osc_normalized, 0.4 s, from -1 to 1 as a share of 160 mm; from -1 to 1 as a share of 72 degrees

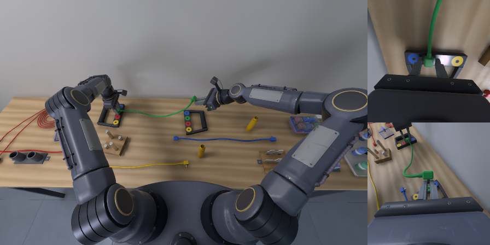R 559 -63 189, 33 71 -63, 91 -42 0, 6. L 617 416 39, 0 0 -100, -100 1 0, 34. Base. Camera 45 1 783, 55 1 -84, 1 -100 0

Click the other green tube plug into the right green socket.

[0.000, 0.000, 0.000, 0.000, 0.000, 0.000, 0.99, 0.000, -0.030, 0.451, -0.007, 0.003, 0.010, 0.39, 0.000, 0.000, 0.000]
